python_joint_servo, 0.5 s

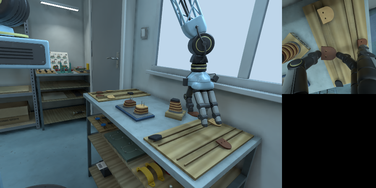R joints 16 48 -11 103 20 25 69, 690 -284 87, 10 -4 -99, -34 -94 1, 46, tips 0 -36 176, 30 101 175, 0 33 178, -30 99 175. Torso joints 554. Base. Camera 134 -631 307, 57 78 -25, 81 -58 7
arm.servo_j([0.278, 0.836, -0.194, 1.798, 0.344, 0.433, 1.212])
arm.gripper.move(0.046)
arm.move_thumb(0.000, -0.036, 0.176)
arm.move_index(0.030, 0.101, 0.175)
arm.move_middle(0.000, 0.033, 0.178)
arm.move_ring(-0.030, 0.099, 0.175)
torso.move(0.554)
base.move(0.000, 0.000, 0.000)

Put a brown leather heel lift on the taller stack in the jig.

arm.servo_j([0.102, 0.736, -0.329, 1.980, 0.463, 0.403, 1.522])
arm.gripper.move(0.031)
arm.move_thumb(0.000, -0.029, 0.175)
arm.move_index(0.030, 0.108, 0.170)
arm.move_middle(0.000, 0.023, 0.175)
arm.move_ring(-0.030, 0.098, 0.175)
